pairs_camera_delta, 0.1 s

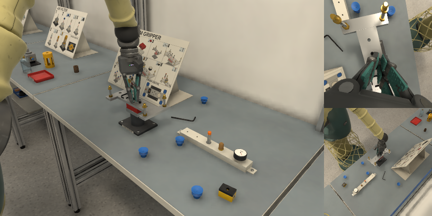R -105 -45 1008, 6 95 30, -97 12 -21, 8. Camera 576, -1 -87 -48

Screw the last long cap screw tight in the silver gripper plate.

position x=-1 y=+2 z=-1 rotation rx=-0.4 ry=+0.0 rz=+0.1 grip=-8
